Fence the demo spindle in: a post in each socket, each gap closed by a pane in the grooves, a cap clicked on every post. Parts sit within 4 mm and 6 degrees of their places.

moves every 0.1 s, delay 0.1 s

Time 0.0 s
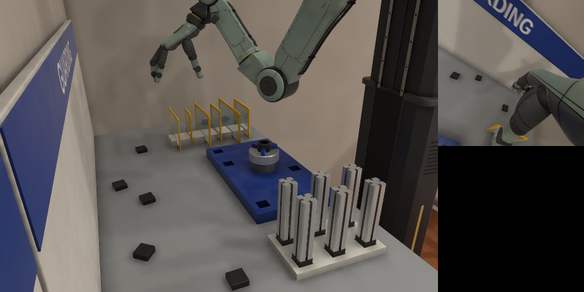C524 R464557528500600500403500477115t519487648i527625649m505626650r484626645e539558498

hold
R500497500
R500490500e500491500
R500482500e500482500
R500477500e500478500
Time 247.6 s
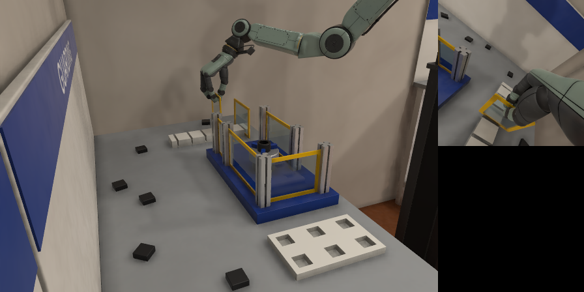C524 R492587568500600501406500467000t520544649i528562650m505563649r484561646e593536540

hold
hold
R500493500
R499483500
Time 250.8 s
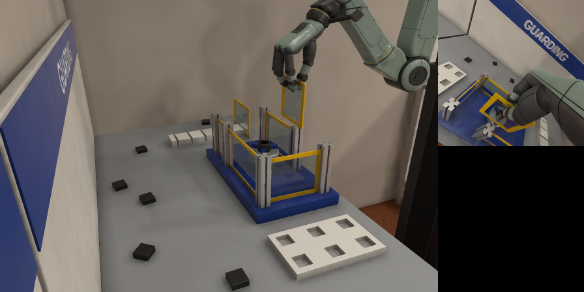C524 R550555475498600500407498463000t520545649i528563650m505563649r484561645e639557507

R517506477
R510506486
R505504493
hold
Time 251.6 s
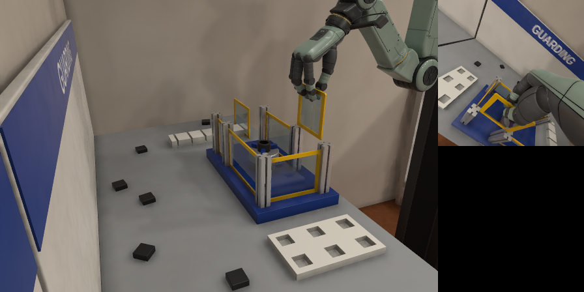C524 R557558466498600499407498463000t520545649i528563650m505563649r484561645e643557508

R501502500499499500500r500499499
R501501500499499500500
R501501500
R501501500500499500500
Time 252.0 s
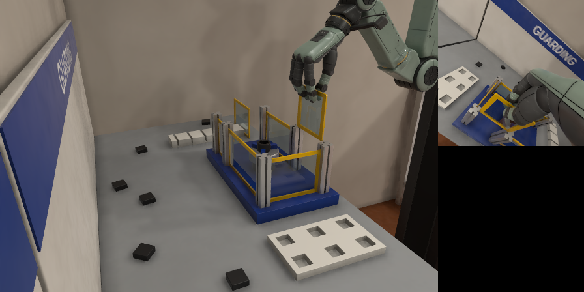C524 R557559465499600498408498461000t520545649i528563650m505563649r483562645e645557509

hold
hold
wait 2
R500499500500501500500
hold
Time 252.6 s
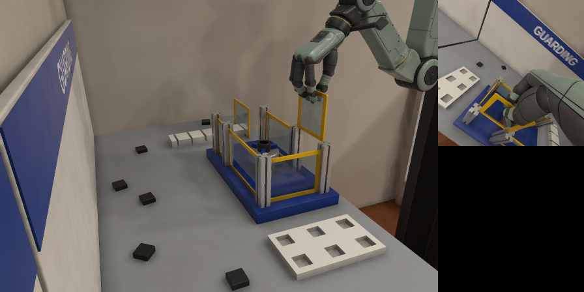C524 R557559465499600498408498461000t520545649i528563650m505563649r483562645e645557509

R500500501500501500500
hold
R500500500
hold
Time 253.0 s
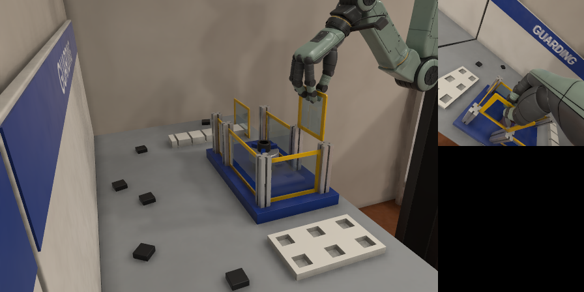C524 R557559466499600498408498462000t520545649i528563650m505563649r483562645e645557509

R500501500
R500502500
R500502500
R500502500
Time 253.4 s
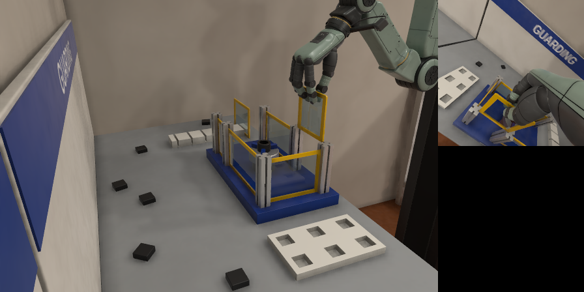C524 R557560466499600498408498462000t520545649i528563650m505563649r483562645e646557509

R501502500
R501502500
hold
R500501500
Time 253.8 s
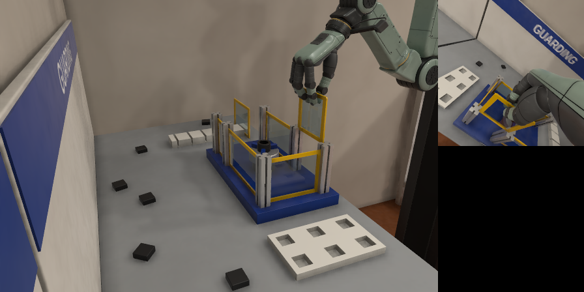C524 R558561466498600498408498462000t520545649i528563650m505563649r483562645e646557509

Rt500513495i498490496m501498499r501499500
hold
hold
R500502500
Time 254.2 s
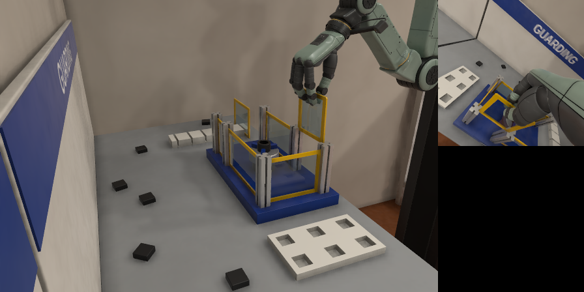C524 R557561465499600498408498462000t519544648i526562650m506563649r484562645e647557509

R500505500i500491497
R500508500
R501511500
R501513500
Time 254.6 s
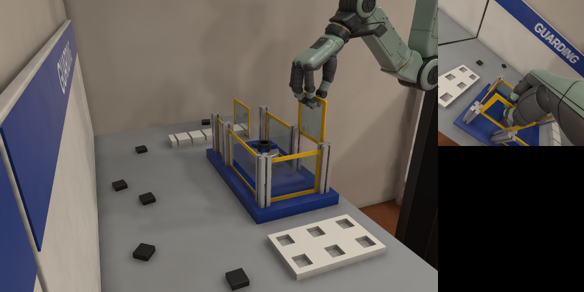C524 R557564465499600498408498462000t519544648i527562651m506563649r484562645e648557510

R500513500
R499514500
R499514500
R500514500
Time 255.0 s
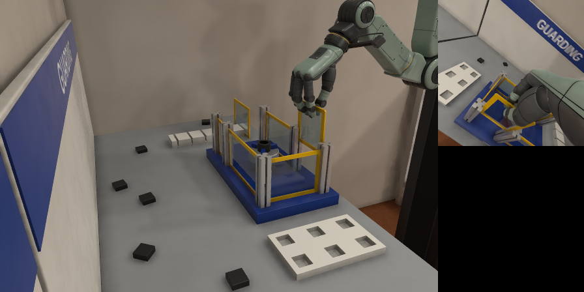C524 R557571465499600498408498462000t519544648i527562651m506563649r484562645e652557512

R500514500
R500514500
R501514500
R501514500
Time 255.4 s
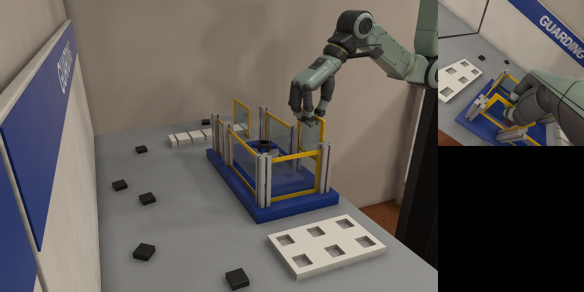C524 R557577465499600498408498462000t519544648i527562651m506563649r484562645e656557513

R501515500
R500515500
R500514500
R500514500
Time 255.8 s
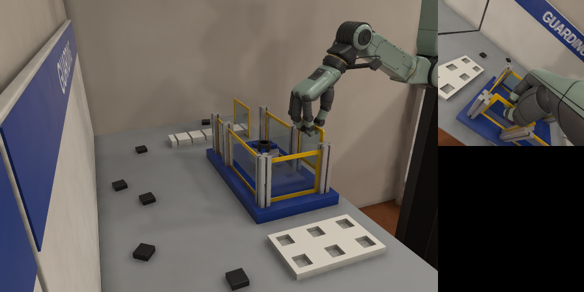C524 R557584465499600498408498462000t519544648i527563651m506563649r484562645e658556515

R500514500
R500513501
R500511501t502513496
R500508500
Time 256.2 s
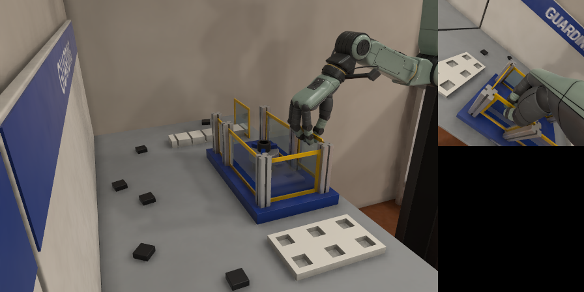C524 R558590466499600498408498462000t519544648i527563651m506563649r484562645e660556515

R500505500
R500505500
R500505500
R500505500
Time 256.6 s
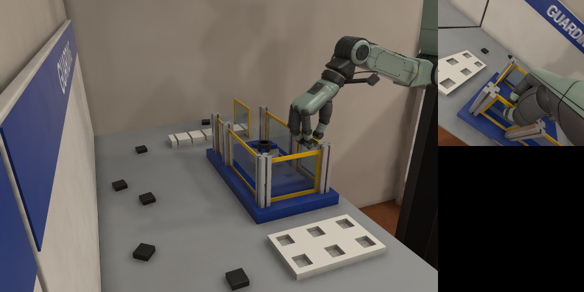C524 R557593465499600498408498462000t519544648i527562651m506563649r484562645e661556516

R500504500
R500503500
R500503500
R500503500
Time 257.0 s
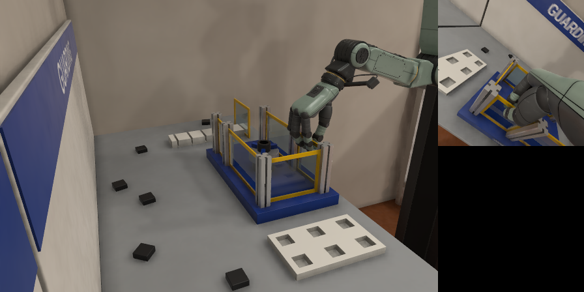C524 R557594465498600498408498462000t520544648i527562651m506563649r484562645e661556516

R500503500
hold
R501503500
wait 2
R500503500500500500500
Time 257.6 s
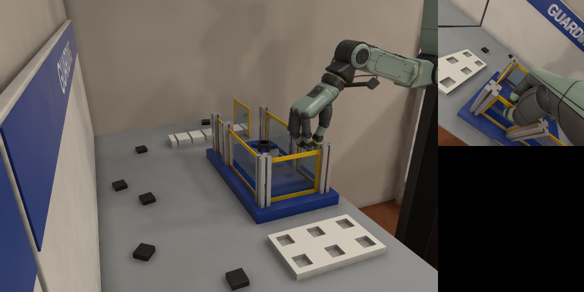C524 R557594465498600498408497462000t519544648i527562650m506563649r484562645e661556516

hold
hold
R500500500
hold
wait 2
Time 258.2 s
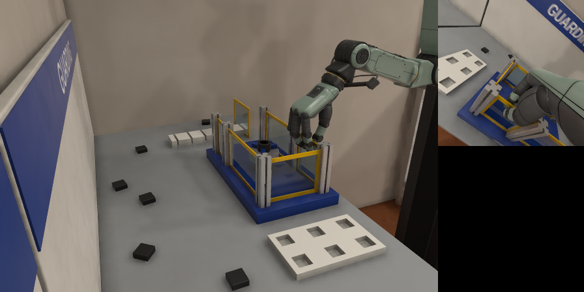C524 R557594465498600498408498462000t519544649i527563651m506563649r484562645e661556516

hold
Rt501509498i500494498
Rt500502500i500499500m500499500r500499500
Rt500499500i500501500m500501500r500501500
hold
Ri500501500m500502500r500502500
Rt500499500i500501500m500502500r500502500
Rt500496500i500504500m500504500r500504500
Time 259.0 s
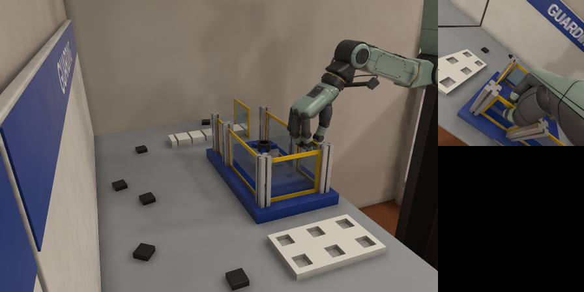C524 R557594465498600498408498462003t519542649i527564651m506564649r484563645e661556516

Rt500492499i500510499m500508500r500509500
Rt500490499i500511499m500511500r500508499
Rt500492500i500512500m500511501r500509500
Rt500496501i500507500r500509500
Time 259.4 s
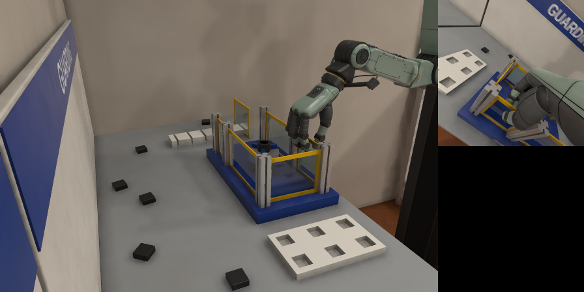C524 R557594465498600498408498462021t519534648i527574650m506574649r484572645e661556516

Rt500500501
Rt500502500
hold
hold
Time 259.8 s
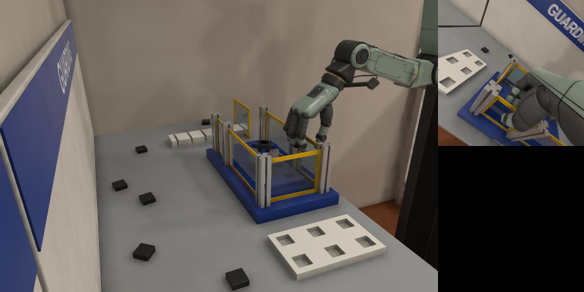C524 R557594465498600498408498462027t519533649i527579650m506579650r484580645e661556516

hold
R500498500
R500495500m499500500
R500489500
R500484500
R500481500
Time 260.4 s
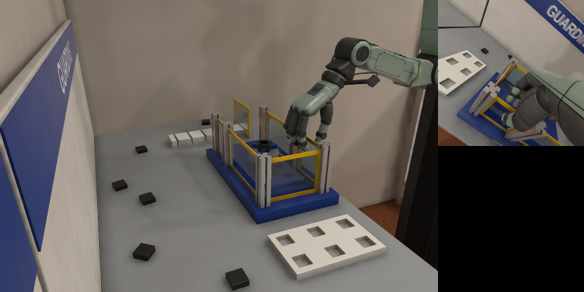C524 R557591465498600498408497462026t519533649i527579650m505579650r484580645e661556515

R500482501
R500486501
R500490500
hold
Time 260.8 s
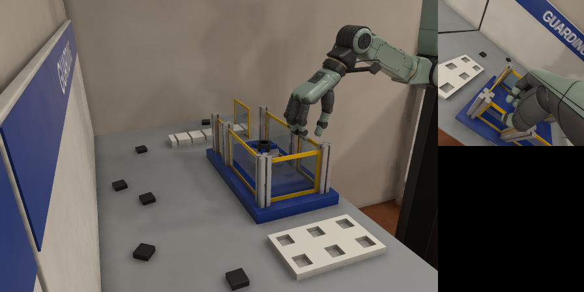C524 R557584466498600498408497462026t519533649i527579650m505579650r484580645e659556515

hold
R500500500
hold
R499499501
R498493503
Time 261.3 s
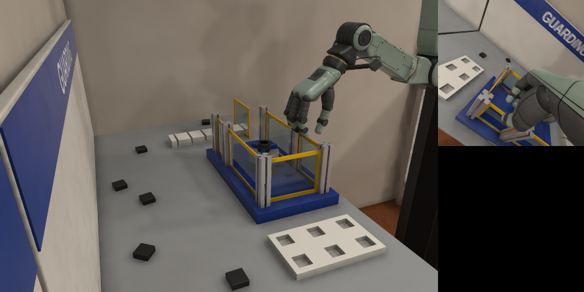C524 R557583466498600498408498462026t519533649i527579650m505579650r484580645e658556515

R497487507
R495481515
R492479523
R489485532498501499500
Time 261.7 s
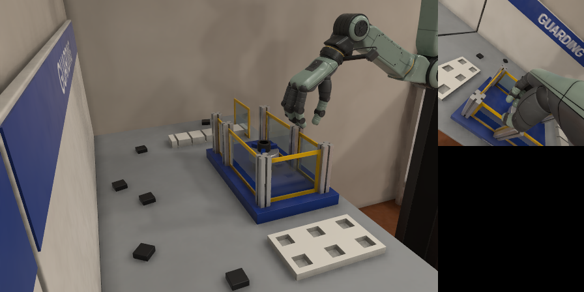C524 R555575472498600498408497462026t519533649i527579650m505579650r484580645e656557512

R487493539497501498500
R485497543498501498500
R484498543499501499500
R483500543498501499500
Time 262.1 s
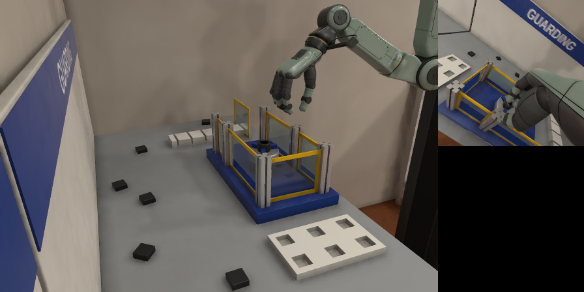C524 R549573490500600493407498463026t519533649i527579650m505579650r484580645e651557510

R482501544498501498500
R483500544499500498500
R483500543499500499500
R484500543498501499500
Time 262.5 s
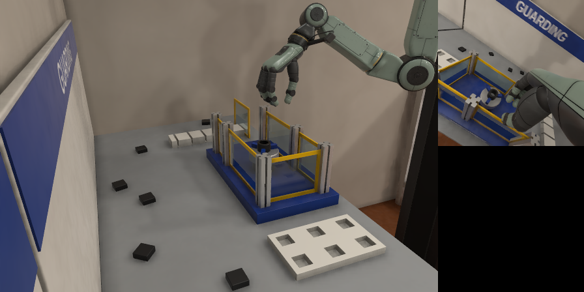C524 R542573507502599490407498463026t519533649i527579650m505579650r484580645e643557510

R485500543498501499500
R485500543498501498500
R484500544
R483500545499501499500
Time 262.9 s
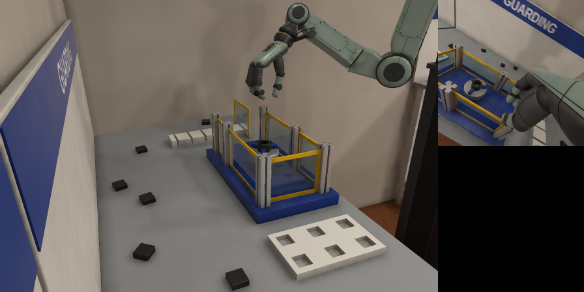C524 R534573529504599485406499465026t519533649i527579650m505579650r484580645e628555519

R484501545498501499500
R485500544498501499500
R486500542498501499500
R486500542498501498500
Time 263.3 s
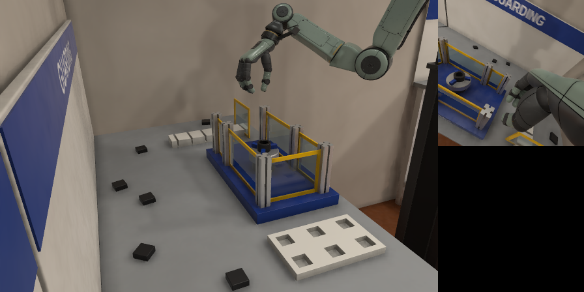C524 R528573548506598481406499466026t519533649i527579650m505579650r484580645e617551530

R486501542
R486502542499501499500
R486505541498501499500
R487514537
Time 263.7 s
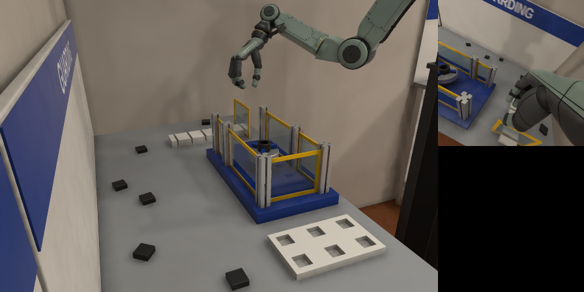C524 R522574565508597478406500467026t519533649i527579650m505579650r484580645e610546539

R489525530500500500500
R493532521
R496533513
R499527506
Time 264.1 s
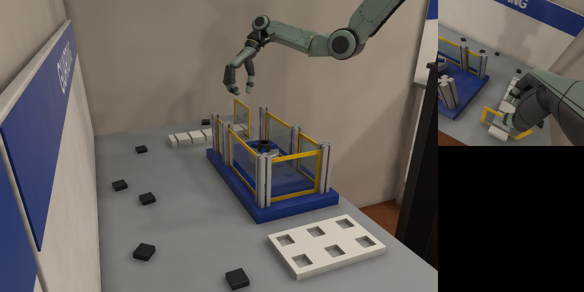C524 R518588577509597476406501466026t519533649i527579650m505579650r484580645e603539548

R499520501
R500516499
R500514498
R500513499
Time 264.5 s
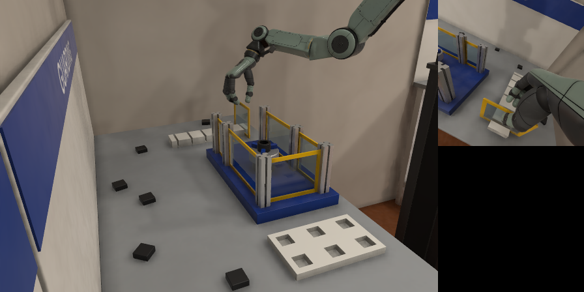C524 R518595577509597477406501466026t519533649i527579650m505579650r484580645e603539548

R500513500
R500511500
R500508499
R500506499
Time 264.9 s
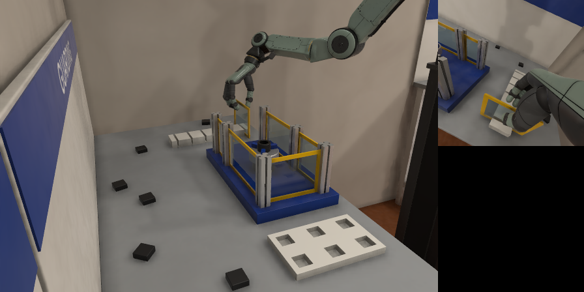C524 R517600577509597477406500467026t519533649i527579650m505579650r484580645e603539548

R500504500
hold
R500501500
hold
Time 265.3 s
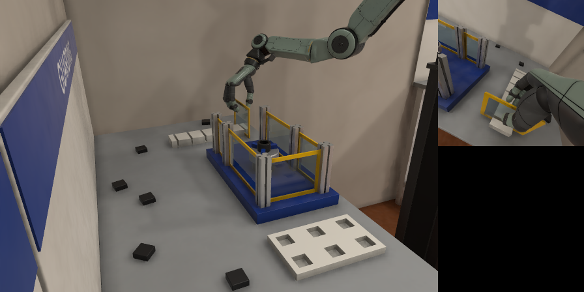C524 R517601577508597477406500467026t519533649i527579650m505579650r484580645e603539548

R500500500
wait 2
Rt500503500i500496500m500496500r500497500
Rt500505500i500495500m500494500r500496500
Ri500495500r500496500
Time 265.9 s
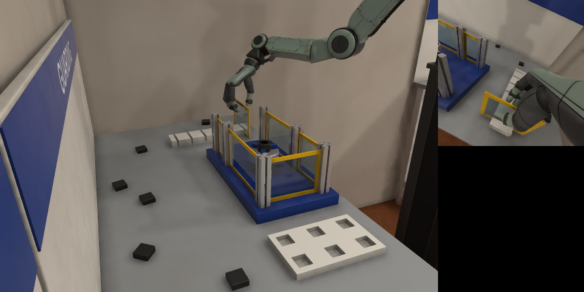C524 R517601577508597477406500467023t519535649i527577650m505577650r484578645e603539548

Rt500504500i500495500m500494500r500496500
Rt500504500i500495500m500494500r500496500
Rt500504500i500495500m500494500r500496500
Rt500504500i500494500m500494500r500496500
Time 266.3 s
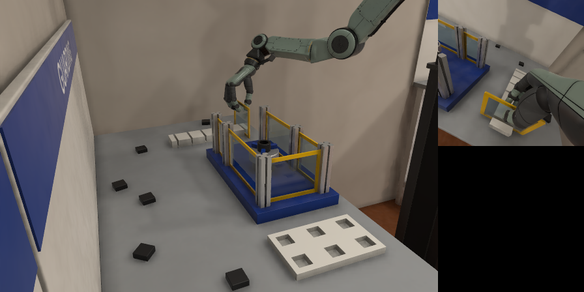C524 R517601577508597477406500467009t519541649i527570650m505568650r484572645e603539548

Rt500504500i500494500m500494500r500496500
Rt500504500i500494500r500496500
Rt500502500i500495499m500498499r500495500
Rt500504499i500498499m501498499r500493500
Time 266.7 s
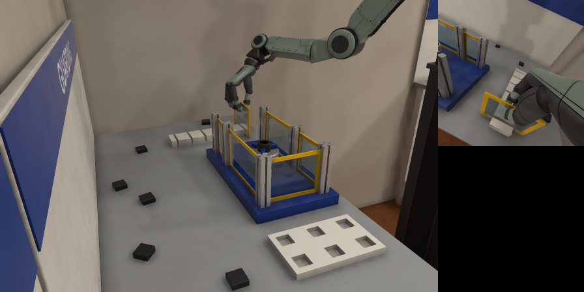C524 R517601577508597477406500467002t519543649i527564650m505564651r484567645e603539548

Rt501509497i500496498m501497498r500491500
Rt501513496i500495498m501496498
Rt501512496r500498499
Rt501513496i499493498m500495498r500497498
R500498500r500496498
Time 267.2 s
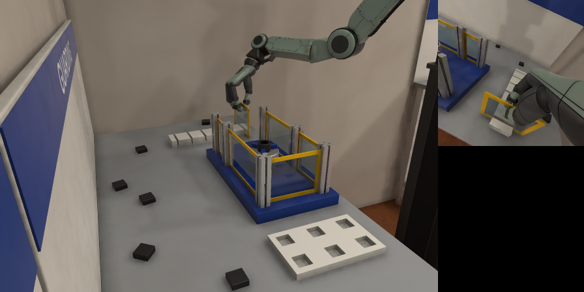C524 R517601577508597477406500466000t520545648i527563650m505563650r484563646e603539548

R501496500r500497499
R501492500r501497499
R500488500
R500486501
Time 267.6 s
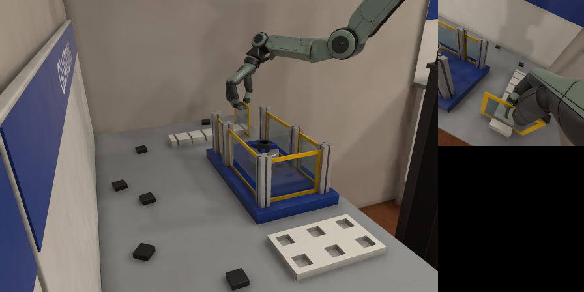C524 R517599577508597477406500466000t519544649i527563650m505563650r483562646e604539548

R500485500
R499485500
R500486500
R500487500
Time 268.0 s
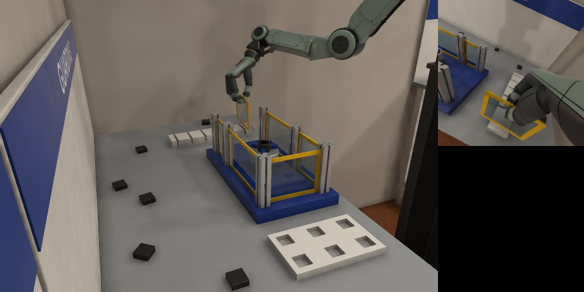C524 R517593578508597478406500467000t520545649i527564650m505562650r484561645e604539548

R500487499
R500488499
R500491500
R500495500
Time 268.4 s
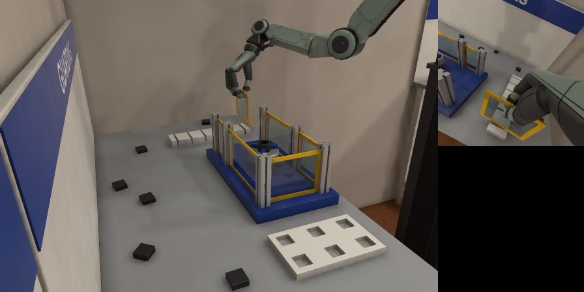C524 R517587577508597477406500467000t520545649i527564650m505562650r484561645e603539548

R500497500
hold
hold
hold
R501493500
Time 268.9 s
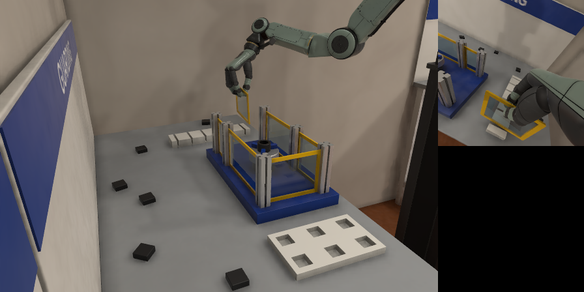C524 R517586577508597477406500467000t520545649i527564650m505562650r484561645e603539548

R501484500
R502472500
R502463501
R501457501
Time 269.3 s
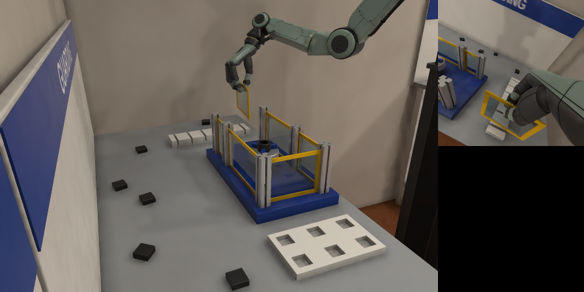C524 R518577577508597478406500467000t520545649i527564650m505562650r484561645e603538549

R499456498
R497461485
R496469472500501500500
R496480469500504500500
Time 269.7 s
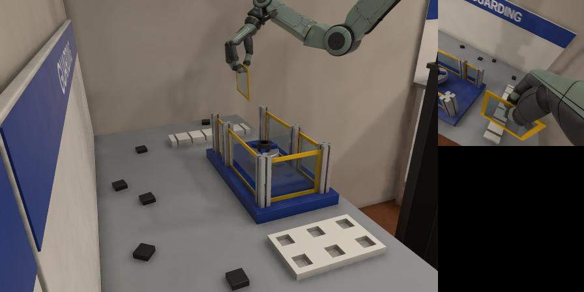C524 R517560574508597478406500467000t520545649i527564650m505562650r484561645e600537548

R496489473499508500500
R498495480499513500500i500493497m500497499
R499499485499516501500
R499501487500517501500
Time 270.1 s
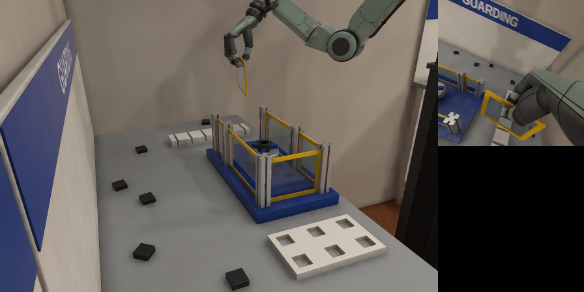C524 R516555563504597477402500482000t520545649i527564650m505562650r484561645e604542541

R499501486500517501500
R499500485500517501500
R499500485500517500500
R499500485500516500500
